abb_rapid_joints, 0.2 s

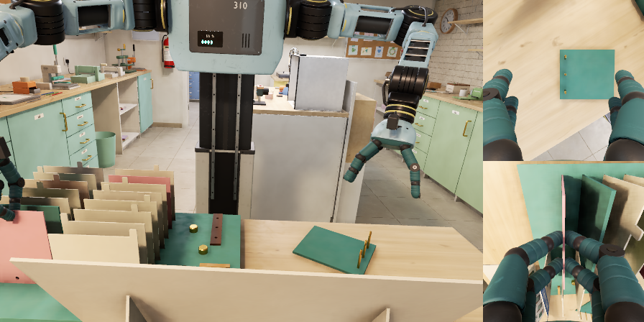R joints 81 40 -103 47 -72 73 5, 580 -342 165, -4 17 -98, -100 0 4, 0, tips 19 -5 130, 19 6 131, -19 6 130, -19 -6 130. L joints 71 91 -97 118 -101 42 -94, 427 347 180, 36 -23 -91, -54 -84 0, 112, tips 18 66 131, 19 -66 131, -19 -66 131, -19 66 131. Torso joints 848. Base. Camera 1062 40 441, -94 2 -33, 0 100 4
T_ROB_R: MoveAbsJ [81.3,39.6,-103.3,47.4,-71.5,72.8,4.5], vmax, fine, tool0;
T_ROB_R: g_MoveTo 0.0;
T_ROB_R: Set_thumb [18.6,-5.4,130.2];
T_ROB_R: Set_index [18.6,6.0,130.6];
T_ROB_R: Set_middle [-18.6,6.0,130.5];
T_ROB_R: Set_ring [-18.6,-5.6,130.2];
T_ROB_L: MoveAbsJ [71.1,91.1,-97.4,118.2,-100.9,41.8,-94.4], vmax, fine, tool0;
T_ROB_L: g_MoveTo 111.7;
T_ROB_L: Set_thumb [18.4,66.3,131.4];
T_ROB_L: Set_index [18.6,-65.7,131.1];
T_ROB_L: Set_middle [-18.6,-65.9,131.0];
T_ROB_L: Set_ring [-18.6,66.3,130.9];
Set_torso [848.3];
Set_base [0.0,0.0,0.0];

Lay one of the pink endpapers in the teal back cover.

T_ROB_R: MoveAbsJ [86.1,41.7,-103.0,51.5,-72.1,76.9,7.2], vmax, fine, tool0;
T_ROB_R: Set_thumb [18.6,15.6,117.2];
T_ROB_R: Set_index [18.6,-25.4,108.1];
T_ROB_R: Set_middle [-18.6,-25.0,108.4];
T_ROB_R: Set_ring [-18.6,24.3,108.2];
T_ROB_L: Set_thumb [18.4,65.9,131.6];
T_ROB_L: Set_index [18.6,-66.1,131.0];
T_ROB_L: Set_middle [-18.6,-65.8,130.6];
T_ROB_L: Set_ring [-18.6,65.9,130.8];
Set_base [0.1,-0.2,0.0];
